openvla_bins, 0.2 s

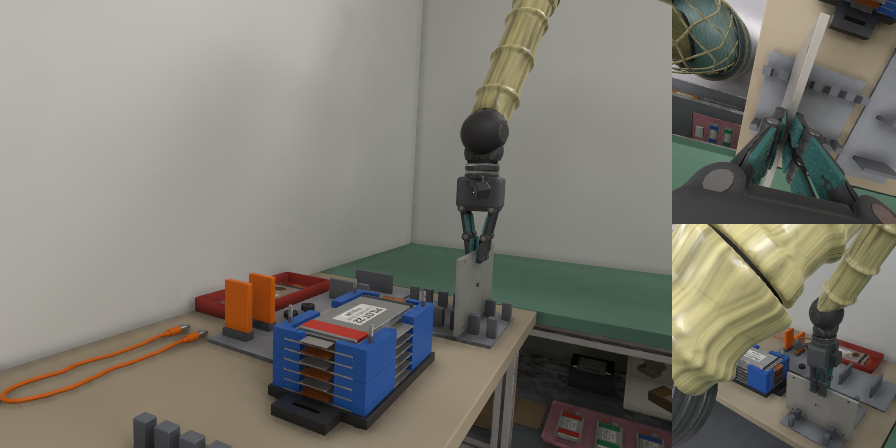R 277 56 890, -2 99 13, -84 -8 53, 8. Base. Camera 1130, 3 -99 -13

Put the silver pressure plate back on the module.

128 111 125 128 128 128 0 128 128 128
